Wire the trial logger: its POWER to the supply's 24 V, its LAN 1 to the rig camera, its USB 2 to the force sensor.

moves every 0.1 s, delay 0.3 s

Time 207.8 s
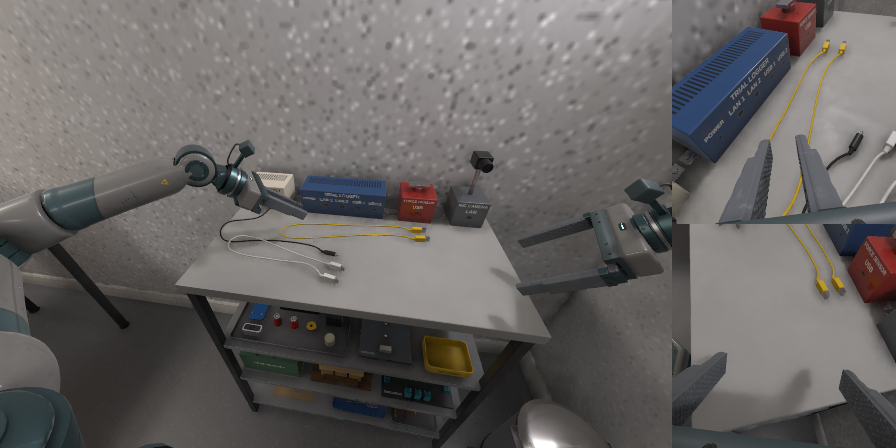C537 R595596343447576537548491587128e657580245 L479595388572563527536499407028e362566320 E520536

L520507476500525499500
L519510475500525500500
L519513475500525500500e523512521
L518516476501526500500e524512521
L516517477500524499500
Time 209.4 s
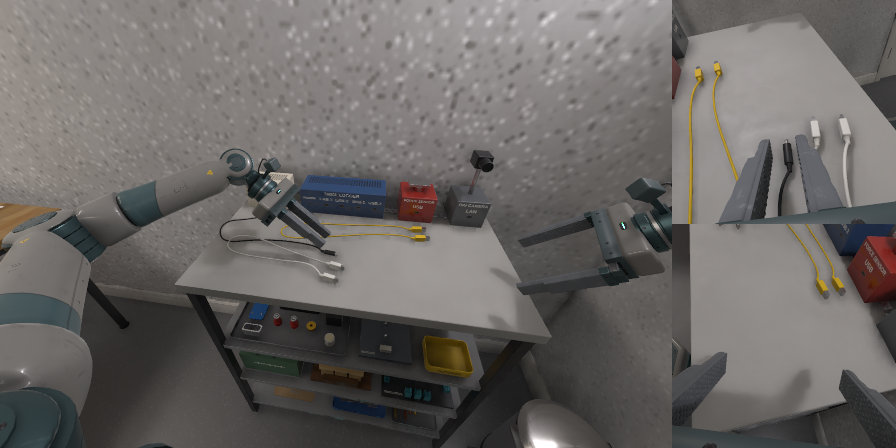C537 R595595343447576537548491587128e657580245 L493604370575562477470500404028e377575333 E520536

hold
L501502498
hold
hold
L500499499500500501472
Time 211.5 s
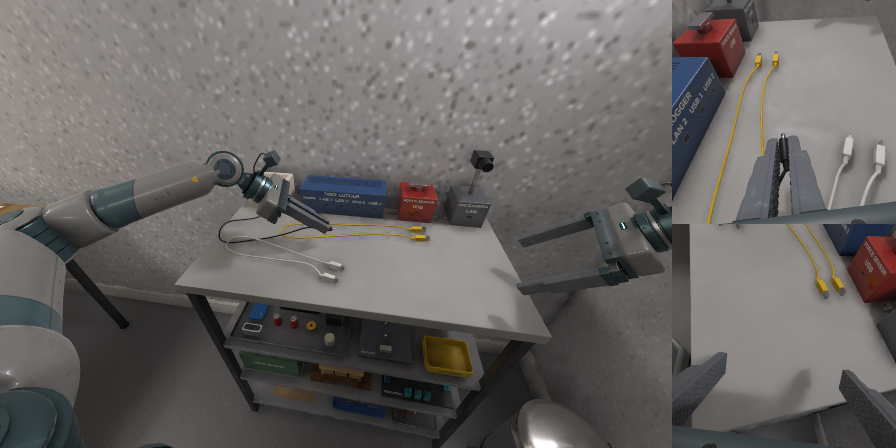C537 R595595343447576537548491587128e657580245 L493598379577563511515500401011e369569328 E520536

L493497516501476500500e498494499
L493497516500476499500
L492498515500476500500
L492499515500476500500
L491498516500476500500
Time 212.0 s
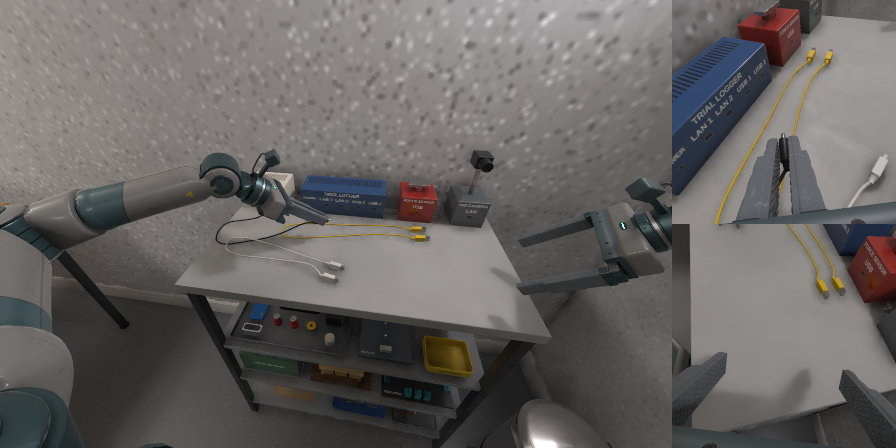C537 R595596343447576537548491587128e657580245 L491598386569563537547500412011e367567326 E520536

L491498516500476500500
L491498516500476500500
L491499516501476500500
L490499516501476500500
L489500517501476500500e524504519
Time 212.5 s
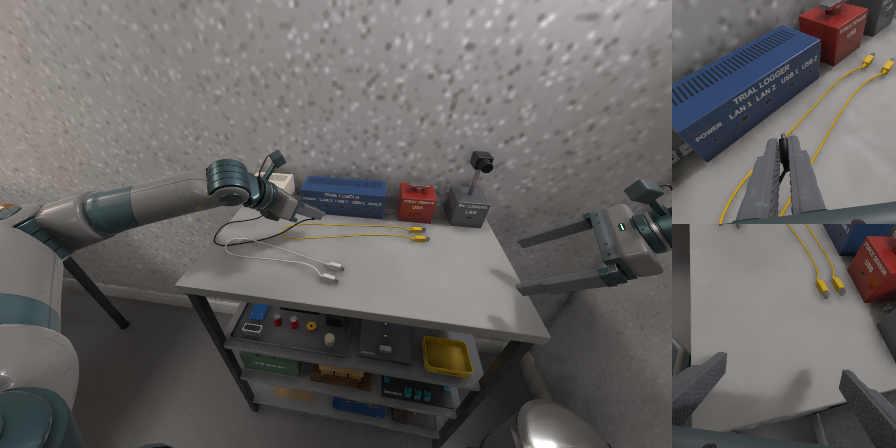C537 R595596343447576537548491587128e657580245 L487598393553563557574500432011e371569330 E520536

L489501517500476500500
L488503518500475500500
L487506519500476500500
L485513524501478500500
L485519528501481501500
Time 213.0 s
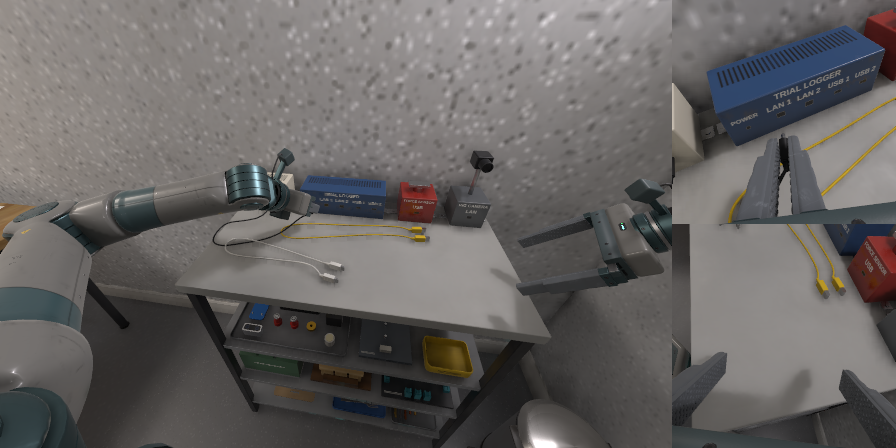C537 R595596343447576537548491587128e657580245 L483598401531563572592500461011e380570337 E520536

L488517522
L493509512500493500500
hold
hold
hold
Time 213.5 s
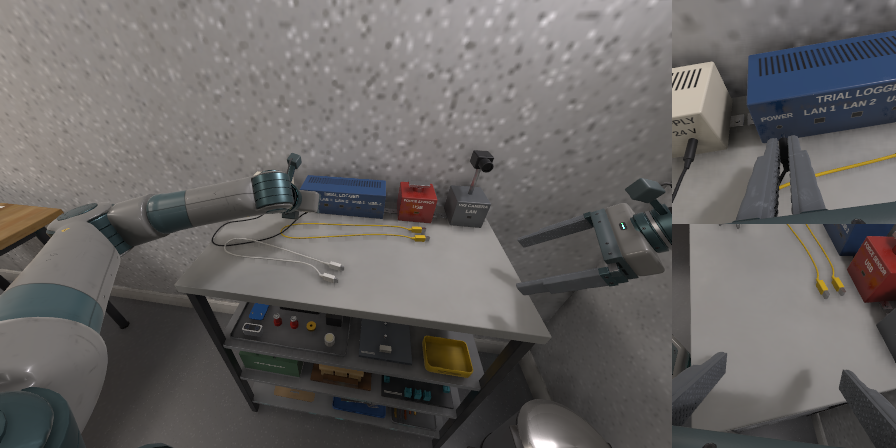C537 R595596343447576537548491587128e657580245 L478604410512562577599501484011e387575341 E520536

hold
L500499500
L500499503
L501499505
L501499506
L501499506
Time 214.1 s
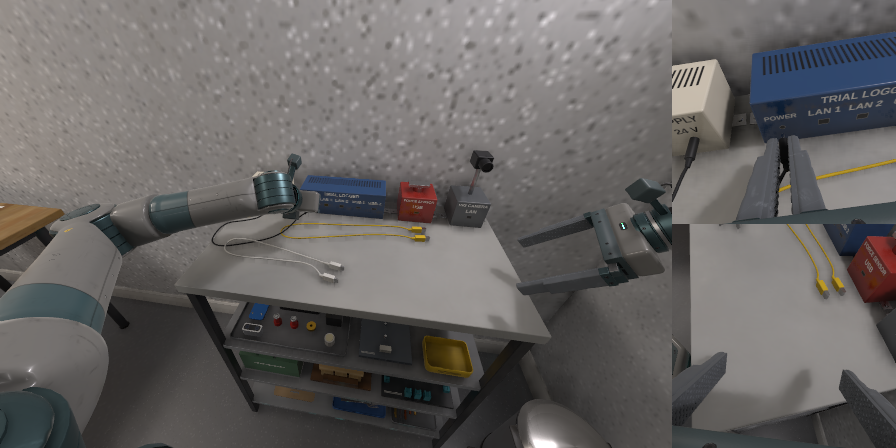C537 R595596343447576537548491587128e657580245 L478604410512563577599500485011e387575341 E520536

L501499506
L501499506
L501499506
L501499507
L501499509501500500500
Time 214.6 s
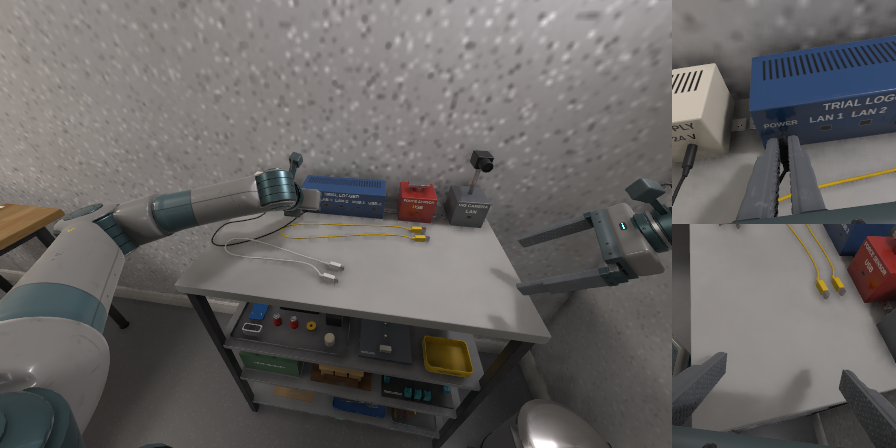C537 R595596343447576537548491587128e657580245 L478604413512563577599500485011e388575342 E520536

L501499510
L502499511
L501500511
L501500510
hold
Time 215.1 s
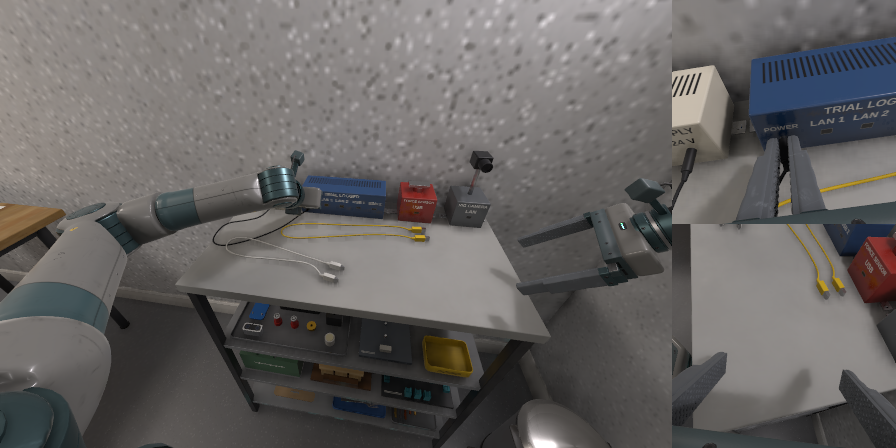C537 R595596343447576537548491587128e657580246 L479604415512563576599501485011e389575343 E520536

hold
hold
L500499502
L499499498
L499499497
hold
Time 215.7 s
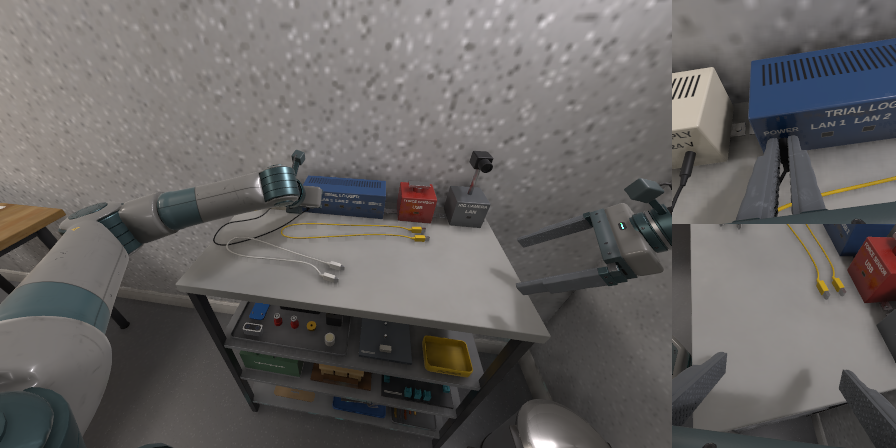C537 R595596344447576537548491587128e657580246 L479604416512564576599501485011e390575343 E520536

hold
hold
hold
L500499499500500500517
Le502496502
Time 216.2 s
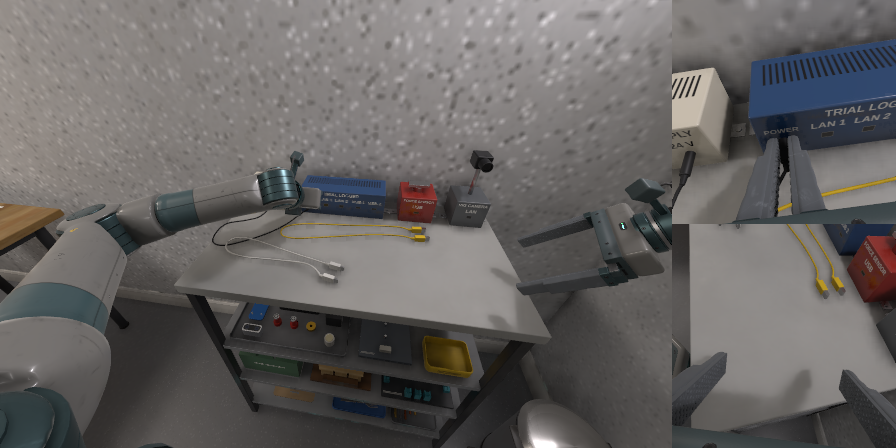C537 R595596343447576537548491587128e657580245 L478604415512562577599500485011e389575342 E520536

L500499500
hold
L500499500
hold
hold
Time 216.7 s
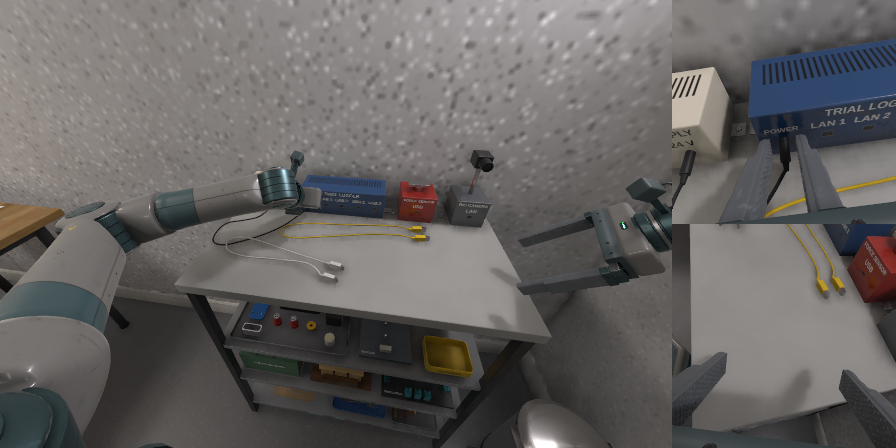C537 R595595343447576537548491587128e657580245 L478604415512562577599501485028e389574342 E520536

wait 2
R490497513498496497466 L499491494
R481494526497493494460 L499482488
R472491538496490491460 L499476483500502499500
R470491543495489490460 L499476481498504497500
R467492547494488489500 L502478480497507495500
R465494551494487488460 L505481479495509492500
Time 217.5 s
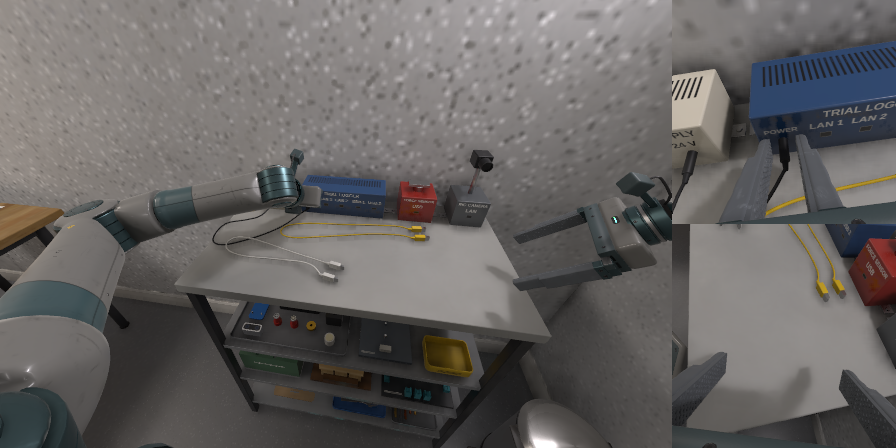C537 R592594348448578533544491590128e653578257 L478600413512562578599500484028e388572343 E520536

R463498554495487487460 L508487480494511490500
R462502556495486486460 L508490481493512489503
R463507556495486486470 L509491482493513489500
R464513555494486486500 L509491482494513489500
R466523552495487487500 L509491482494513489500
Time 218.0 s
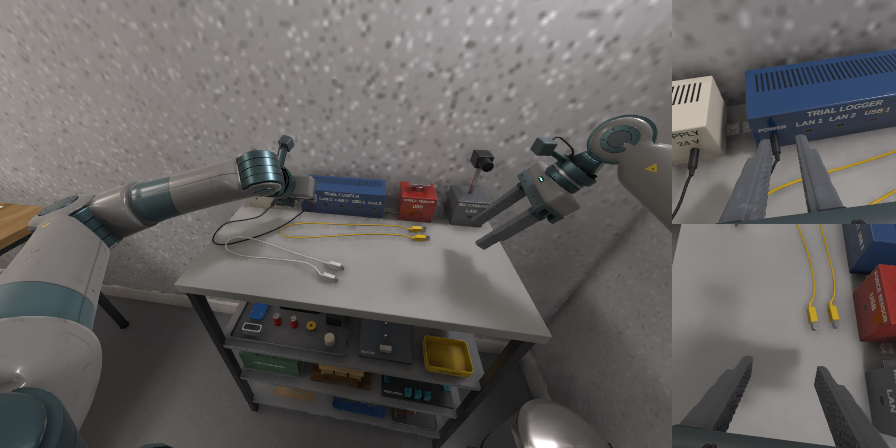C537 R578592368456588517525494597046e633567288 L480593405526565572596490474028e381569338 E520536

R470530546496489488500 L509491482494512489500
R480525531498492492500 L506493487496509492500
R491515516499496495500 L504495492
hold
hold
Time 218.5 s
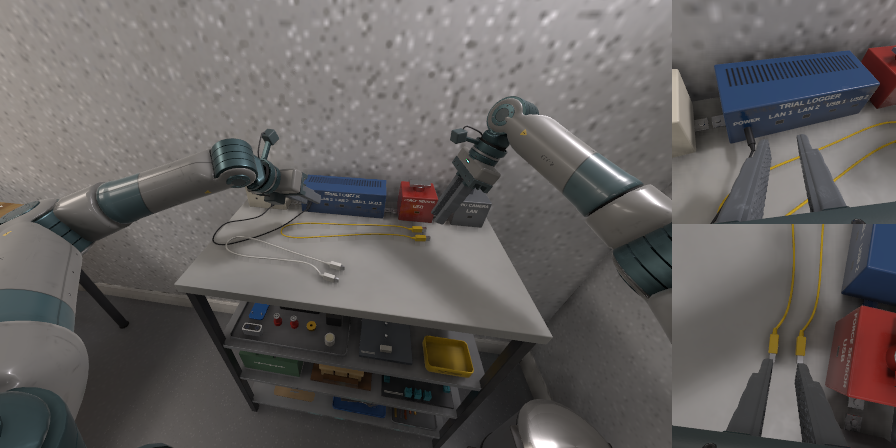C537 R564600390470595501506500600026e602558310 L484590398547565560587473460031e374568331 E520536

hold
hold
R498509499501500500500
R497518499
R496526499501500500500
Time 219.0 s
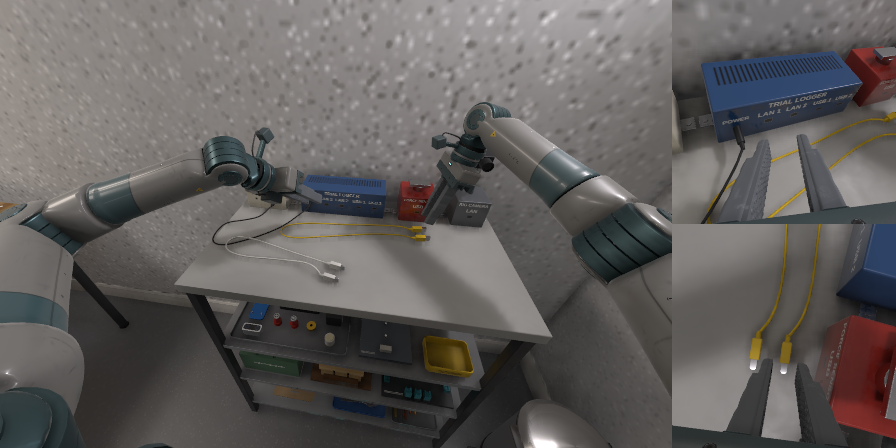C537 R563603393473596500503501600026e599557311 L484590397551564557586471457031e373568331 E520536

R497526499501500500500
R498518499
R499510499
R500502499
hold
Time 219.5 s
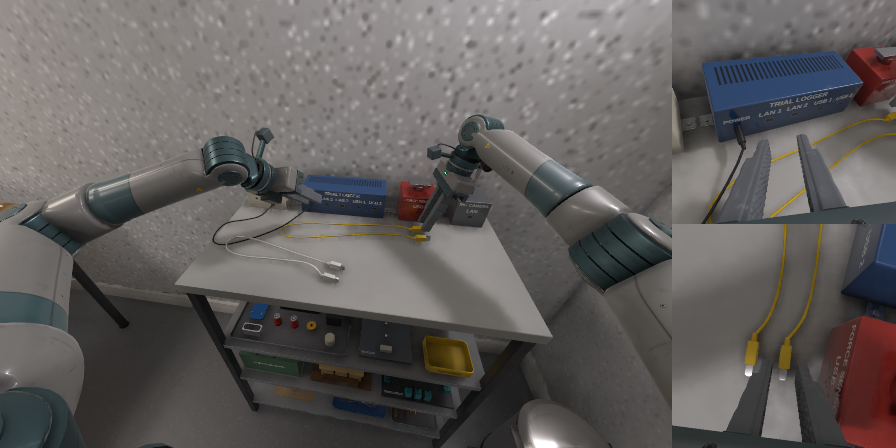C537 R561611393473596501503500600026e600563311 L484590397551564557586471457031e373568331 E520536

hold
R500499498500500500474
hold
hold
hold
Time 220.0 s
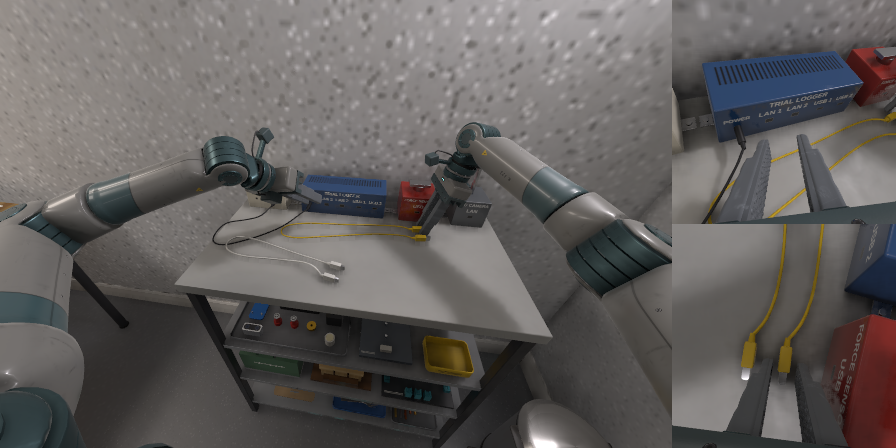C537 R561613393473596501503499600014e600563311 L484590397551564557586471457031e373568331 E520536

hold
R501499499
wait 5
R501499498
hold
hold
R501499498
hold
hold
R493481494505497501500 L510497493498503497500
R485465489509494502500 L519495487497506495500
R478458486514491504500 L526493482495509492500e503500503
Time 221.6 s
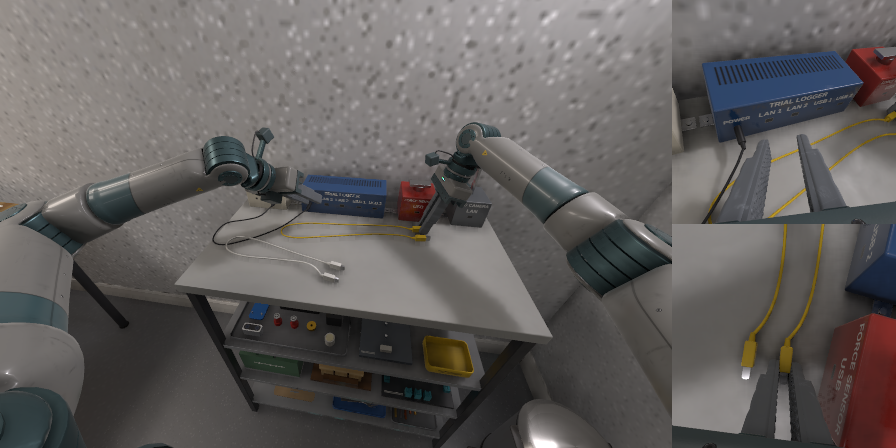C537 R561613393473596501503500600012e600563311 L484590397551564557586471457031e373568331 E520536

R476463485515488505500 L528491480495510491500
R476472486516487505500 L528491480495511491500
R477477487517487505500 L528492480495511491500
R477481487517487506500 L528492480495510491500
R478482487518487506500 L528492480495510491500
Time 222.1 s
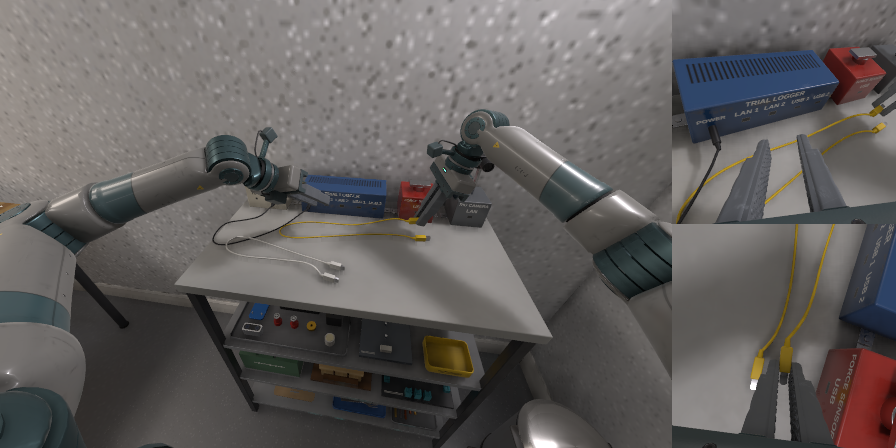C537 R554601389469594513493484599012e610563306 L492588392561562549578461451031e374568332 E520536

R478482487518487506500 L528491480495510491500
R478483487518487505500 L528492480495511491500
R478483487517486505500 L528492480495511491500
R478483487517486505500 L528492480495510491500
R478482487517487505500 L528491479495510491500
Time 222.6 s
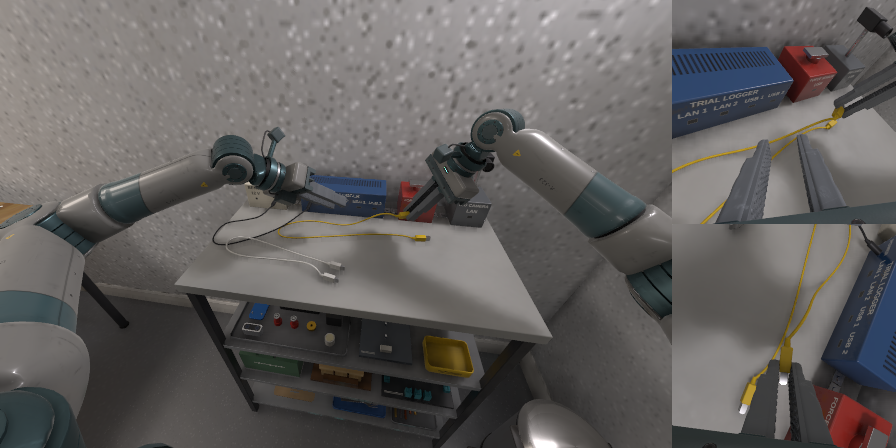C537 R545593385459586530478459589012e619568300 L504585384575557534565448444031e377571334 E520536

R478482486518487505500 L528491479495510491500
R478482486518487505500 L527491479495511491500e513509508
R478483486517487505500 L525491481495510491500
R485487490512491504500 L518493486496507494500
R492493494 L510496492498504496500
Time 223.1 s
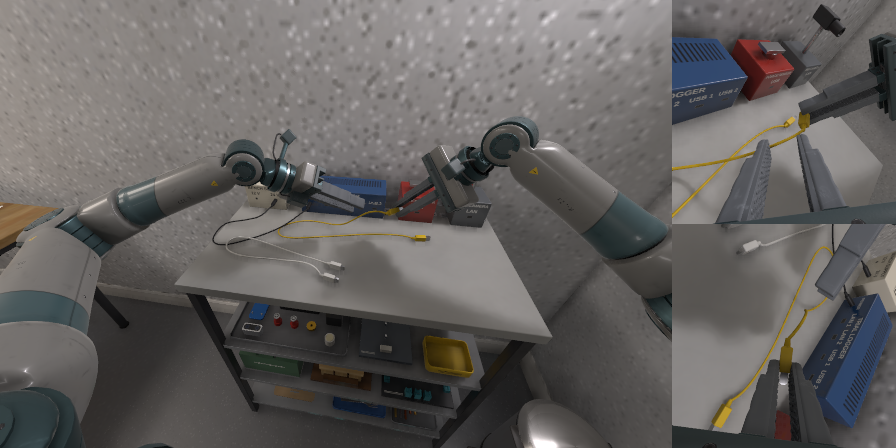C537 R536586380447574541466437570012e623574296 L515582376585549519549437440031e381575337 E520536

hold
hold
hold
hold
hold
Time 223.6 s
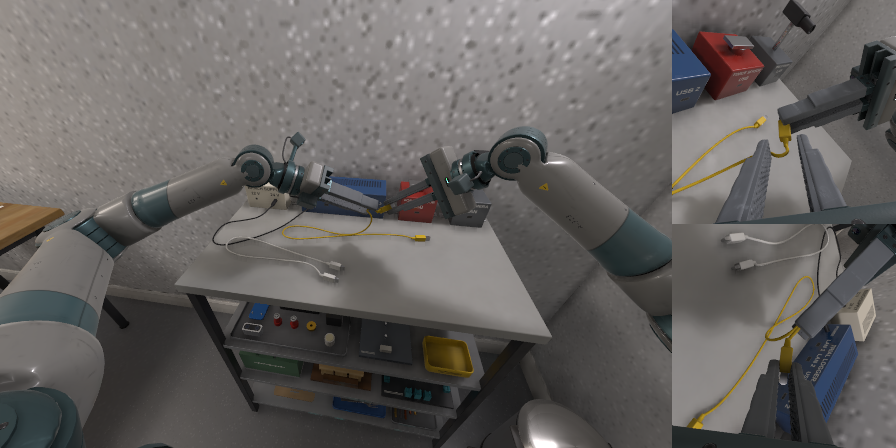C537 R531583377440566545463427558012e624578294 L520580372590543510539431439031e383577338 E520536

L501499498
R500500499
L502499497
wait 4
L507502500
L513505500
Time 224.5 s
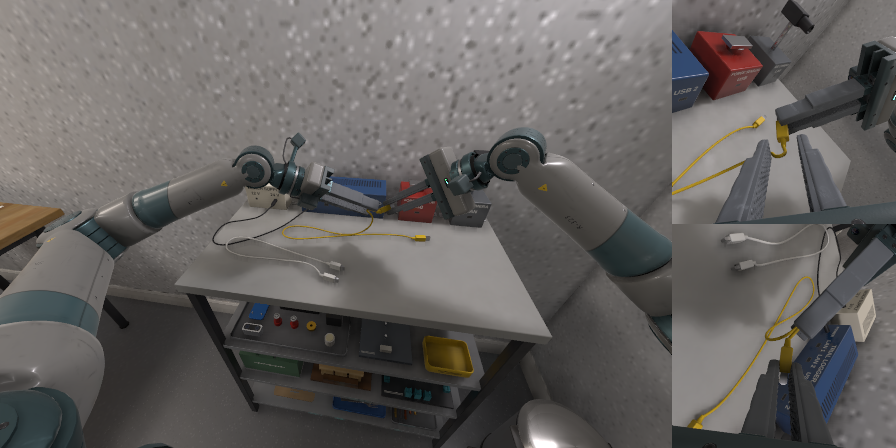C537 R531583377440566544463427558012e624578294 L521580372590543510539431439031e384577338 E520536

L519508501501501499500
L520509501
L515507500
hold
hold
hold
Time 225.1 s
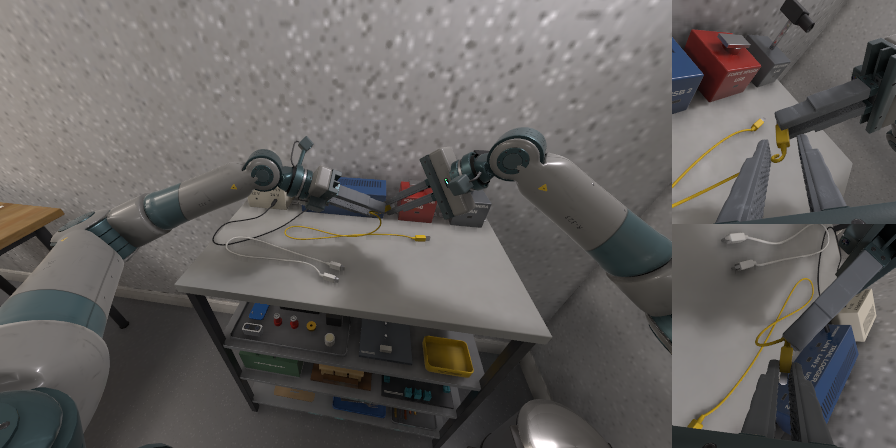C537 R531583377440567544462428558012e624578294 L526583373590542509538431438031e388579341 E520536

hold
L501499499500500500469
hold
hold
hold
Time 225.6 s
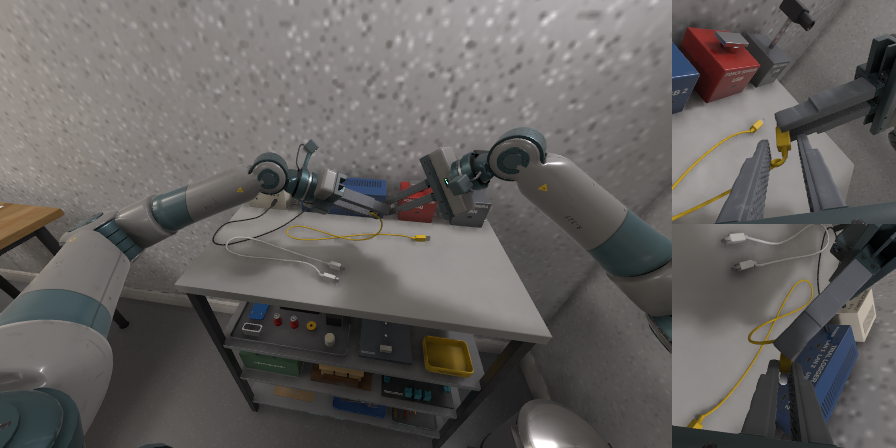C537 R531583377440566545462427558012e624578294 L527584373590542509538431438019e389580341 E520536

hold
hold
R500499499500500500514
hold
hold
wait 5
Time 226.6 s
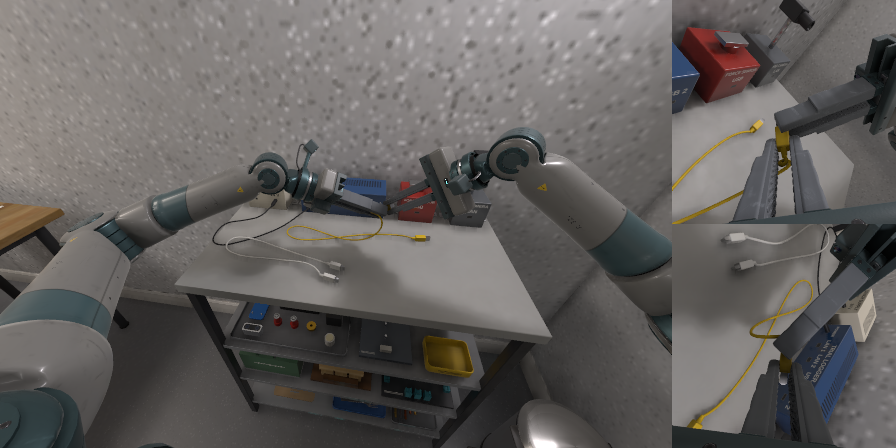C537 R530583377440567544462428558017e624578294 L527584373590542509538431438014e389580341 E520536

R506494495
R514484489
R520479485 L497501501501497502500
R521480484498501500500 L491506506504492507500
R520487487495504499500 L484510512507487511500
R516493490492506498500 L480512515509484513500
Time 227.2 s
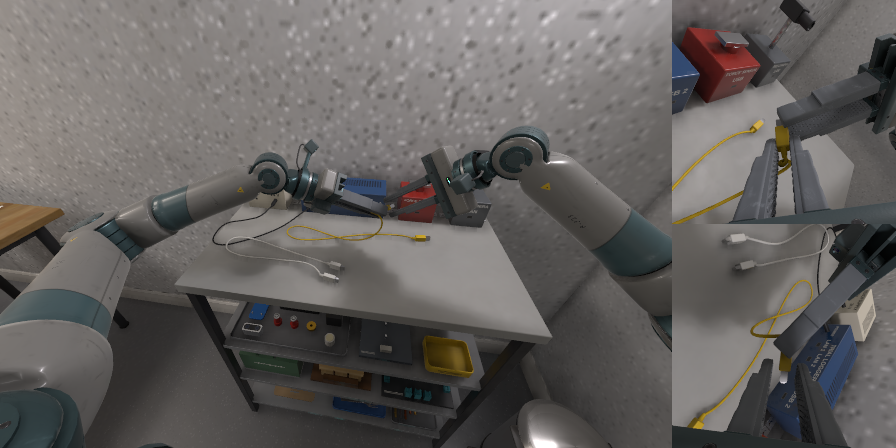C537 R533581376440567545463428558026e627576292 L527584373590542509538431438014e389579341 E520536

R515499492490507497500 L478512517509483514500
R514502494489508497500 L478511518509483514500
R514503494489508497500 L477512518509483514500
R513504494488508496500 L478512517509483514500
R512504494488508496500 L477511517509482514500e512493508
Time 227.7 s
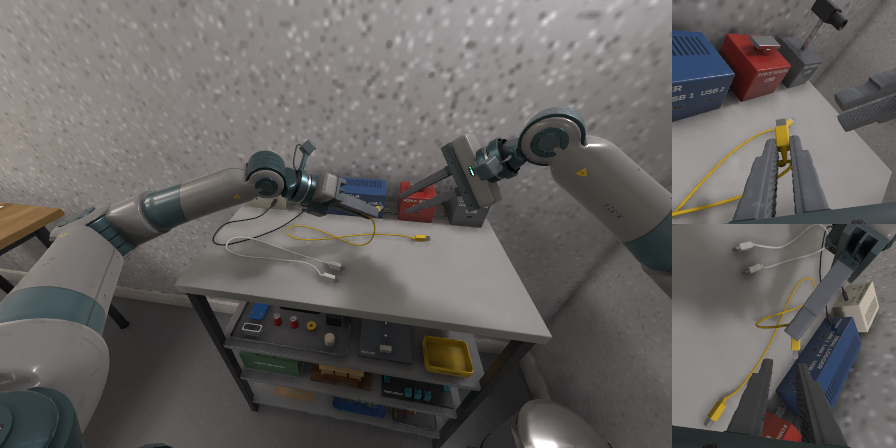C537 R540577371444572542465434566026e630570291 L520588378579553530559445441014e387575341 E520536

R512504494489509496500 L477510517509482514500
R513504494489509497500 L476510516509482515500
R513503493489509497500 L476510516509482515500
R512503493489508497500 L475510516509482515500
R512503494489508496500 L474512518509483514500
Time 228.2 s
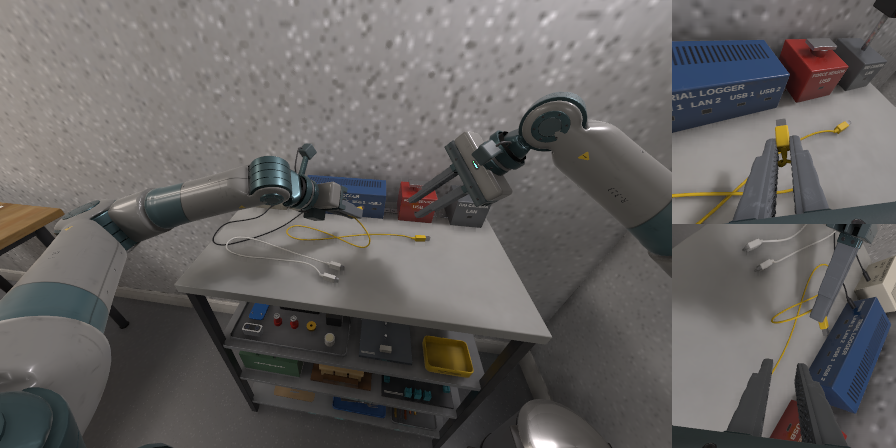C537 R545579370453581536471447580026e629565292 L511594386558561554581465453014e391573343 E520536

R512503494489508496500 L472513521509483514500
R512504494488508497500 L470516524509483514500
R512504494488509497500 L470519527508485512500
R512503493489509497500 L471522530506489509500e501507499
R510502494491507497500 L476519526504493506500
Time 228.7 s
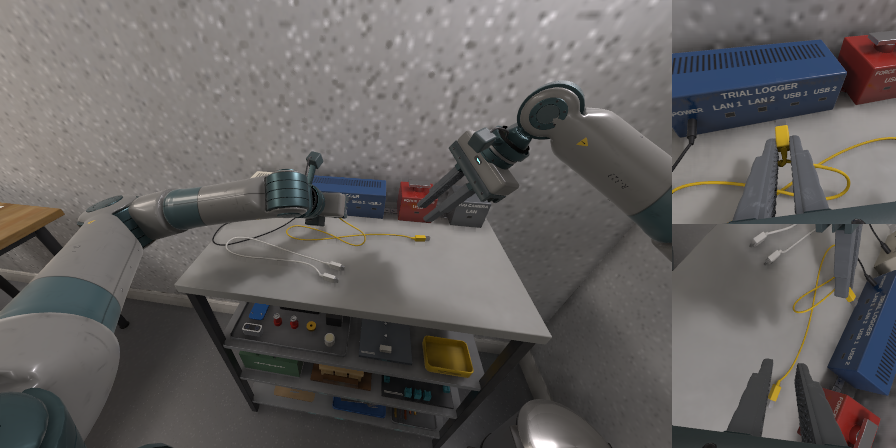C537 R550581367461588528479462590026e628560294 L500599394530562572595488472014e398574347 E520536

L485512517
hold
hold
L500499499
hold
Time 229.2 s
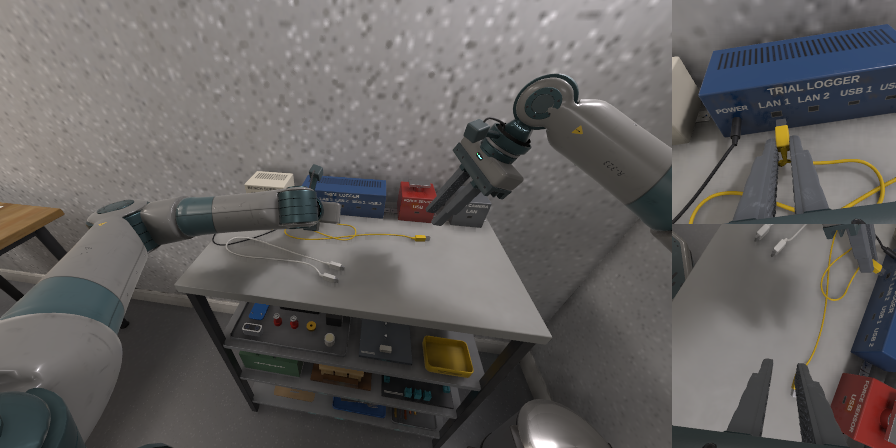C537 R554582366466592519487475596026e627558295 L490606404513559579599500484014e397576346 E520536

hold
L500499501
L500499503500499500500
L501499505
L501499505
L502498506
L501498506
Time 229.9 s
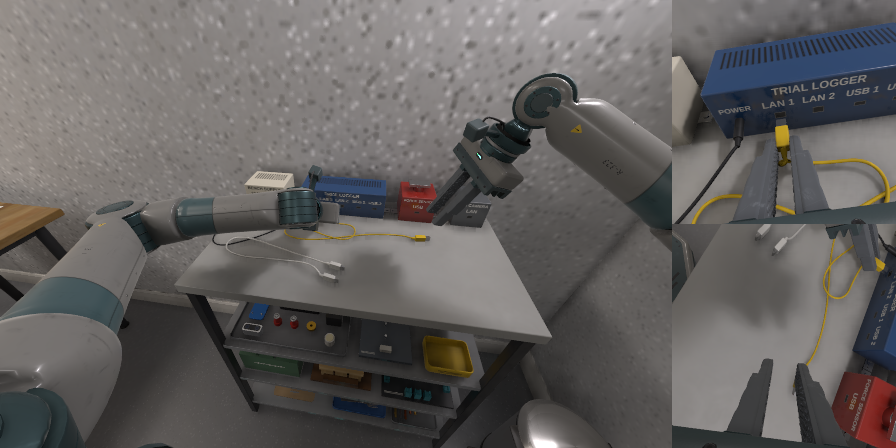C537 R554582366466592519487475596026e626558295 L490607405513559579599500484014e398576346 E520536

L502498506
L501499505
L501499506
L501499507
L501499508
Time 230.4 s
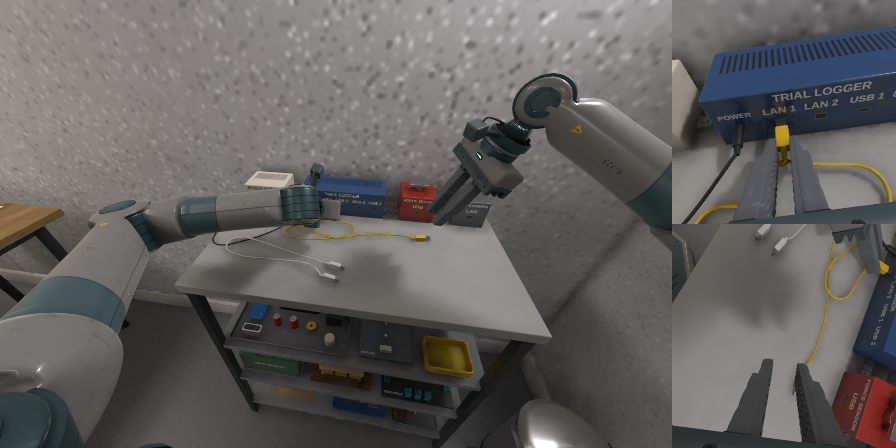C537 R554582366466592519487475596026e626558295 L491607408512560579599500485014e398576347 E520536

L501499508
L501499510
L502499511
hold
L501499507
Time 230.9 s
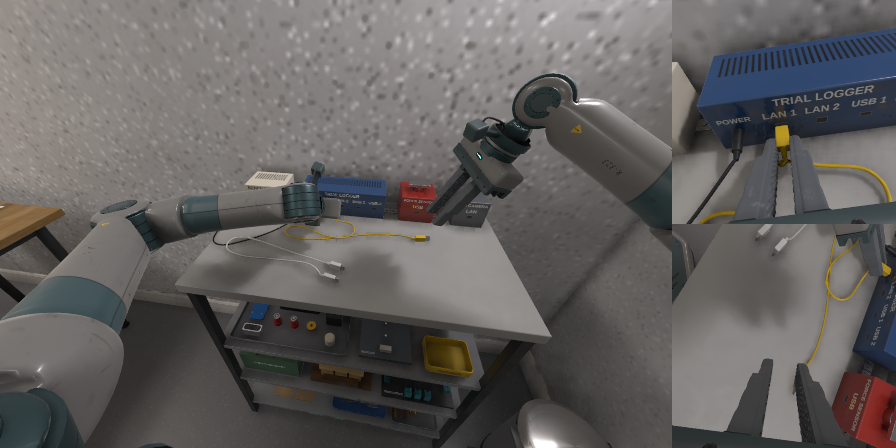C537 R554582366466592519487475596026e626558295 L491607410512560579599500484014e399576348 E520536

hold
hold
L500499502
L499499497
L499499496
hold
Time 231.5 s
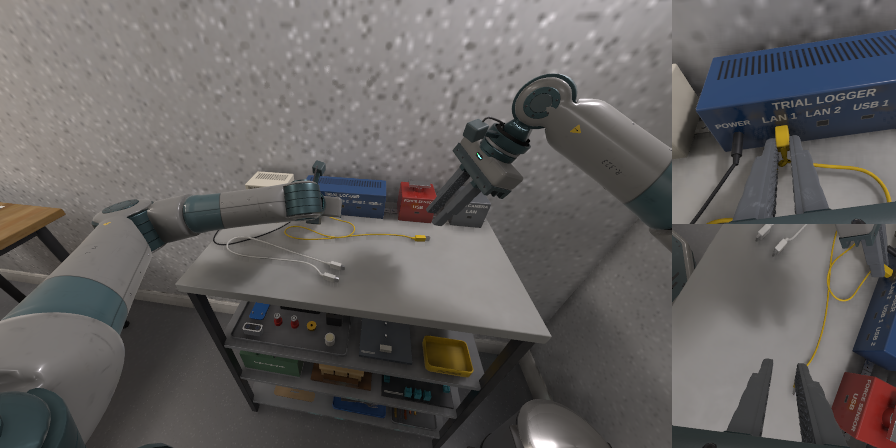C537 R554582366466592519487475596026e626558296 L491607411512560579599500485014e400576348 E520536

hold
hold
hold
hold
L500499498500500500514
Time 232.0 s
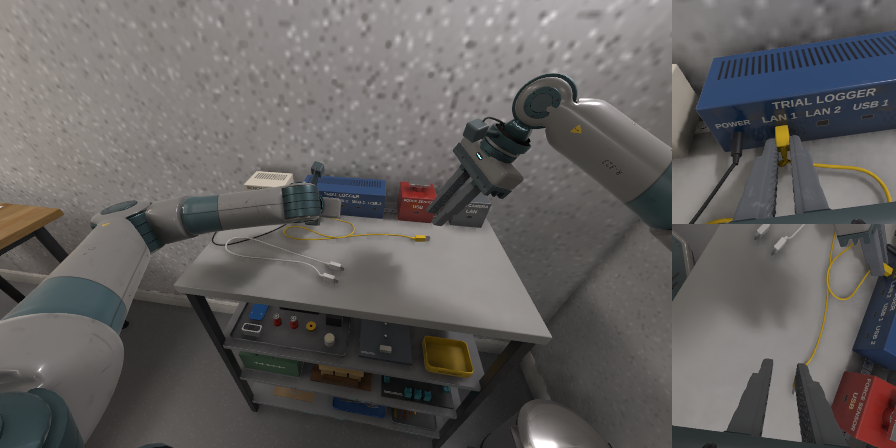C537 R554582366466592519487475596026e626558294 L491607410512559580599500485014e399577347 E520536

L500499499
hold
hold
hold
hold
hold
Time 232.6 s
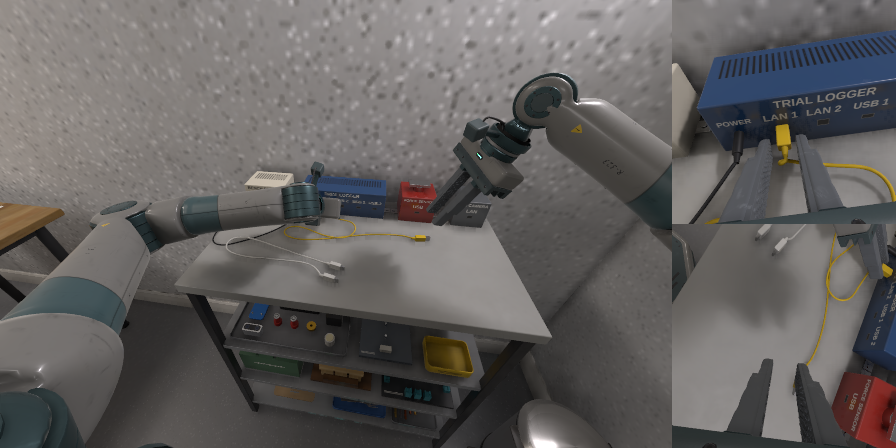C537 R554582366466592519487475596026e626558295 L491607410513559580599500485028e399577347 E520536

R505513509495504499500 L500490493
R511527521490508498500 L499482488
R515538530486510497500 L498475483e499486502
R516541534486510497500 L496474482499502499503
R516541534487510497500 L495474481497505496500
R516540532489509497500 L493477482496508494500
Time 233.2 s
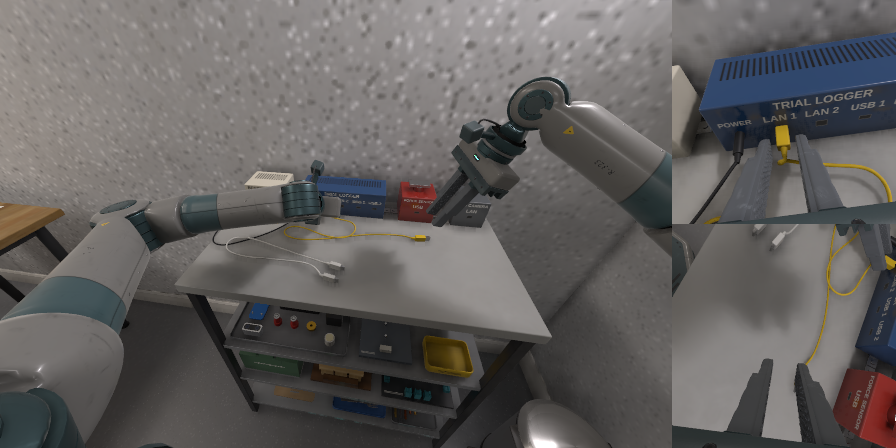C537 R556587370468594514492482598026e622559298 L491604408513559580599500484028e398575347 E520536

R511528522493506498500 L495483487496507494500
R506515512
hold
R502501500 L501498498
hold
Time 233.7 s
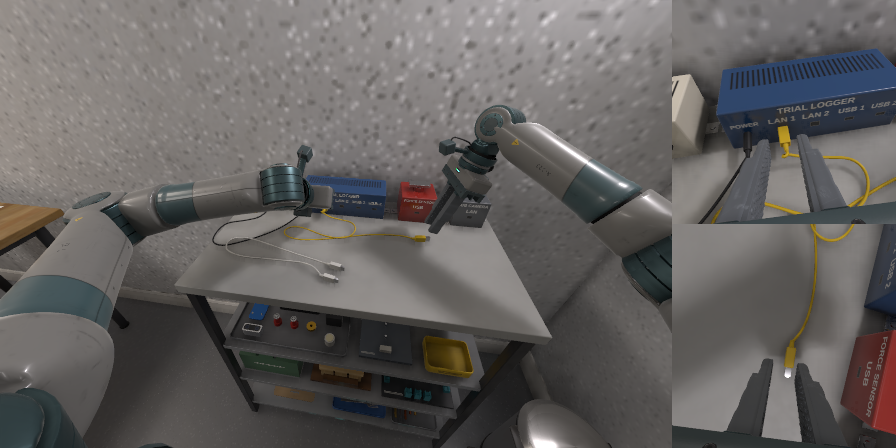C537 R562603382472596501503499600026e612561305 L489595401522561576597493477031e391570344 E520536

hold
hold
hold
hold
R500508499
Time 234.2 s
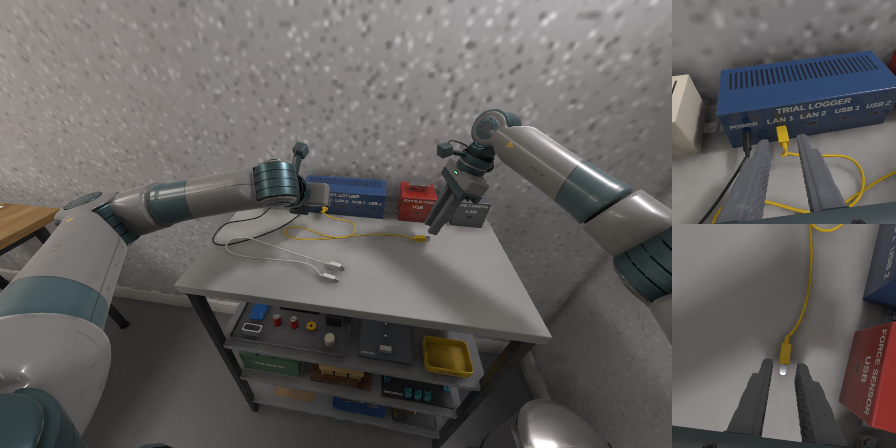C537 R562603383472596502503499600026e611561305 L489595401523562575597492477031e390570343 E520536

R498517499499500500500
R497525499
R497525499
R498518499
hold
hold
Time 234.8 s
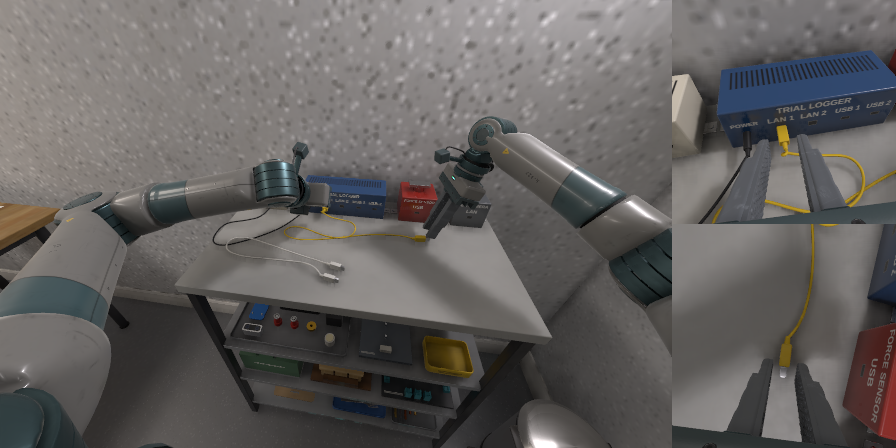C537 R561609383472596501503500600026e611564305 L489595401523562575597492477031e390570344 E520536

hold
R501499499500500500474
hold
hold
hold
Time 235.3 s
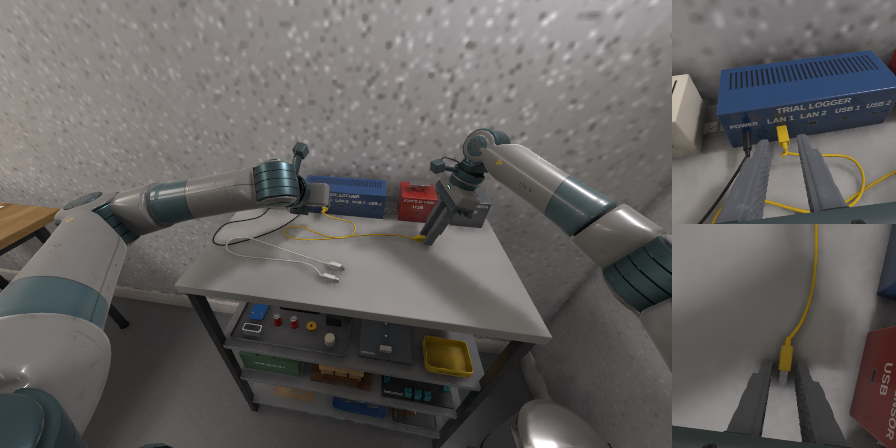C537 R561613383473596501503500600023e611566305 L489595401523562575597492477031e390570344 E520536

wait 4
R500498498
hold
hold
hold
R506482495505496502500 L518496491499504497500
R511467492510492503500 L535494483497508494500
R515461490515489505500 L550492477495511492500
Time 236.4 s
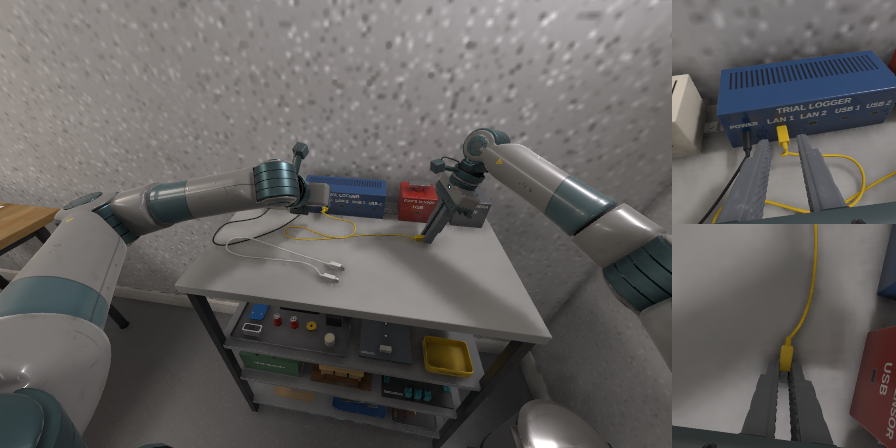C537 R561613383473596501503500600012e611566305 L489595401523562575597492477031e390570344 E520536

R515468489517488506500 L554490475495512491500e525501512
R513477490517487506500 L555491475495512491500e525501512
R512481491517487506500e529515475 L554491475495512491500
R511483492518487506500 L554491474494512491500
R511484492518487507500 L553491474494512491500
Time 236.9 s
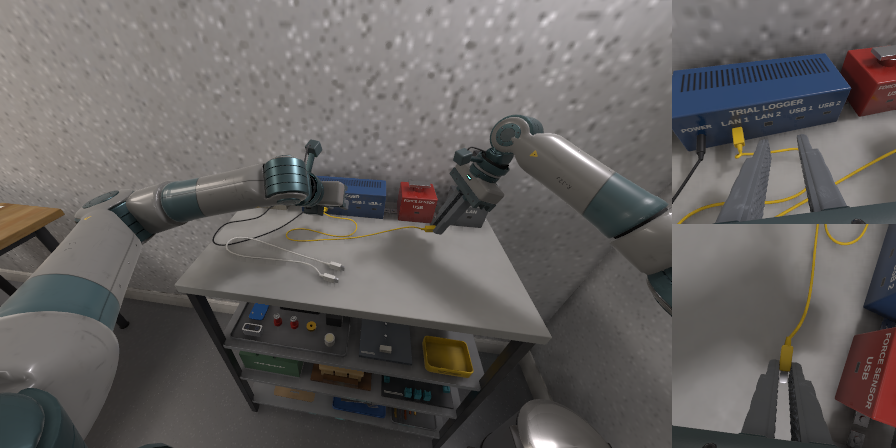C537 R566601380466593515490481598012e623565297 L506592394539563568592481465031e398571348 E520536

R511485491518487507500 L554490474494512490500
R510485491518486507500 L554490474495512490500e528508509
R510486491518486506500 L553490474495512490500e529508508
R510486491518487506500 L553490474495512491500e530508508
R510485491518487506500 L553490473495512491500e531508508
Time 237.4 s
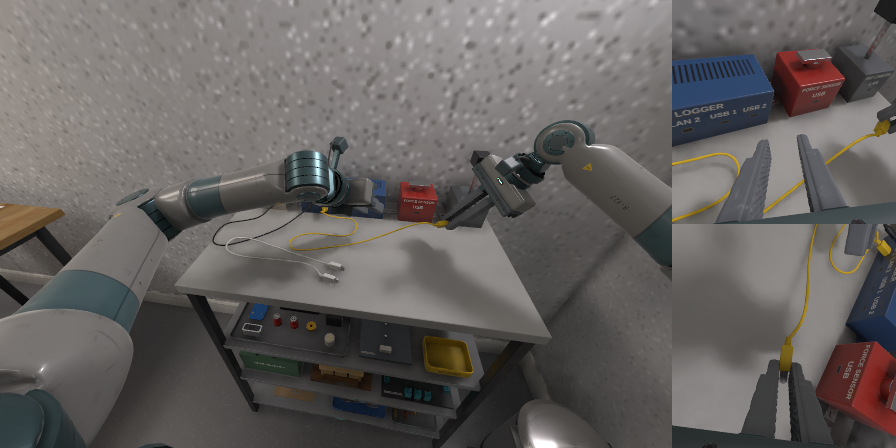C537 R570595377454583530475456586012e634572286 L528589384557561554581466452031e409573352 E520536

R510485491518487506500 L553490473494512490500
R510485490518487507500 L553490473494512490500
R510484490518487507500 L552489474494512490500
R509484490518487507500 L552489474495512490500e534512503
R509485490517487506500 L549490475495511491500e531509503
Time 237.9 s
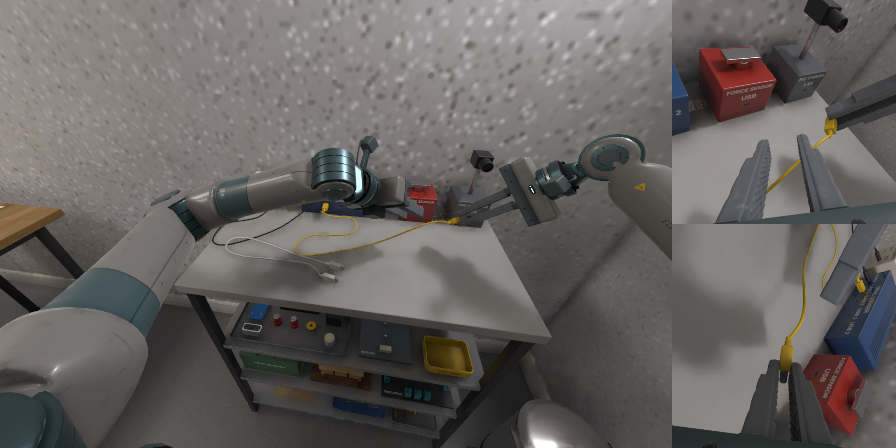C537 R574589374441570540466433566012e641579276 L550585373573557539567452443031e422576355 E520536

R506489493512491504500 L535492481497508493500e522506502
R503494496507495502500 Le511504501
hold
hold
hold
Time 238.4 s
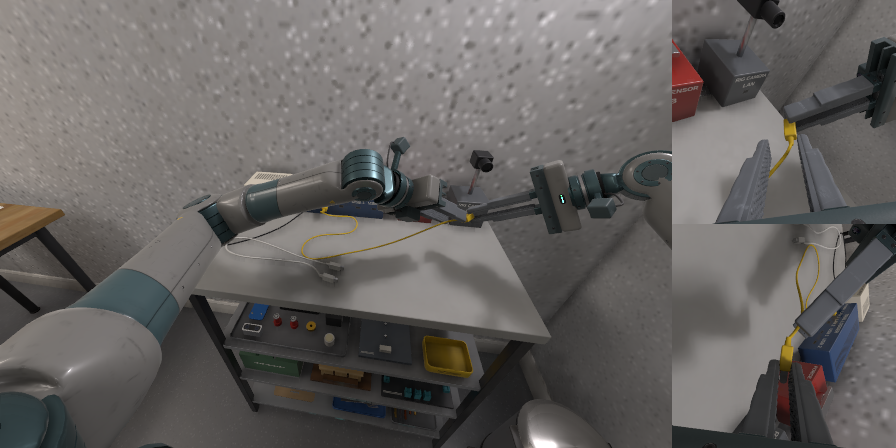C537 R578584371429556543463419545012e644585269 L567582365583550525554442438031e433579357 E520536

hold
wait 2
R497499499 L498499500
hold
L498499500
hold
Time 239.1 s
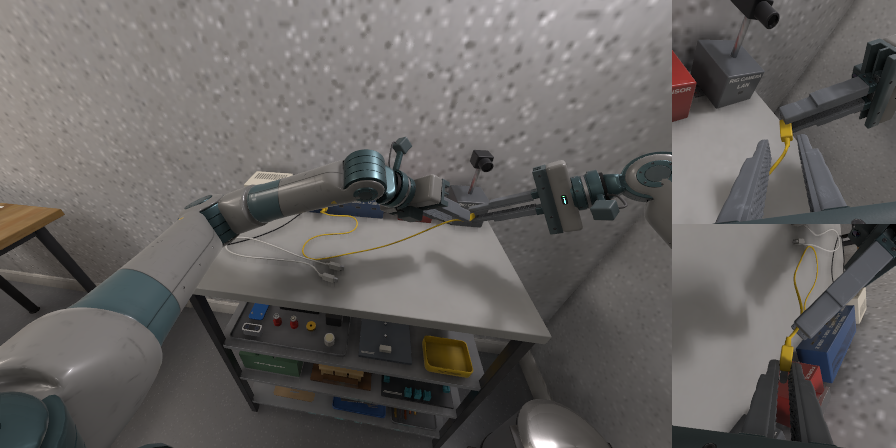C537 R578584371429556543463419544012e644585269 L568582365583550525553442438031e433579357 E520536

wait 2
L505502500500501500500
L512506501500502499500
L518508501
L518509501500502499500
L513506501
